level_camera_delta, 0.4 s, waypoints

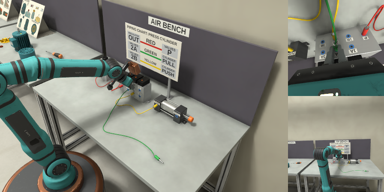R -70 802 1185, 40 81 43, -73 0 69, 13. Camera 893, 0 59 81, 100 -1 0

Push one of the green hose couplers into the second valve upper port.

R499499499499500501512
